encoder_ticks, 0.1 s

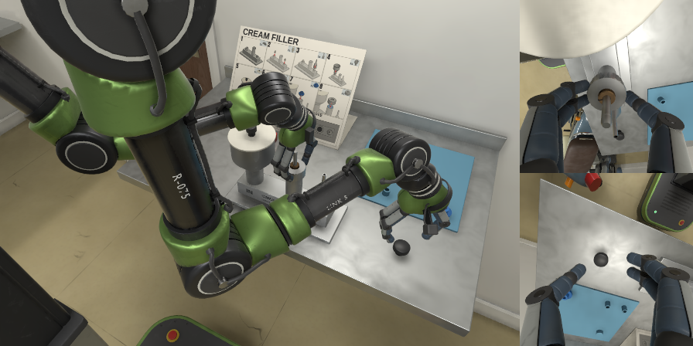R joints 36 -4 108 -20 -69 -149, 399 -496 124, 0 0 -100, -41 91 0, 58, tips 0 -38 146, 12 37 146, -12 37 146. L joints -54 21 82 -23 -71 -143, 446 -218 158, -1 0 -100, 95 -32 -1, 46, tips 0 33 145, 12 -31 146, -12 -29 146. Torso joints 816. Base. Camera -115 -448 754, 61 35 -71, 47 -88 -4
2458,2008,3273,1822,1262,354,58,0,-38,146,12,37,146,-12,37,146,1432,2286,2984,1789,1245,417,46,0,33,145,12,-31,146,-12,-29,146,816,0,0,2048

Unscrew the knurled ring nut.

2459,2007,3274,1822,1261,353,58,0,-38,146,12,37,146,-12,37,146,1398,2366,2858,1603,1018,868,29,0,6,136,12,-12,141,-12,-11,141,816,0,0,2048
